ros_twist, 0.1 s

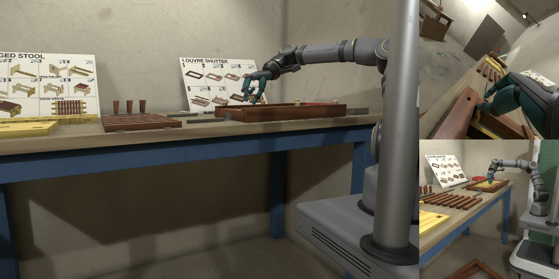R 424 191 870, -14 33 -93, 3 94 33, 6, tips 13 26 105, 13 52 106, 5 37 62. Base. Camera -389 582 893, 94 -29 -17, -30 -95 -2

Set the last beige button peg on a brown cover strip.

twist: {linear: {x: 0.013, y: 0.001, z: -0.021}, angular: {x: 0.08, y: 0.42, z: 0.01}}
gripper: {position: 0.006}
thumb: {thumb_x: 0.000, thumb_y: 0.000, thumb_z: 0.000}
index: {index_x: 0.000, index_y: 0.000, index_z: 0.000}
middle: {middle_x: 0.000, middle_y: 0.000, middle_z: 0.000}
cmd_vel: {linear: {x: 0.000, y: 0.000}, angular: {z: 0.00}}
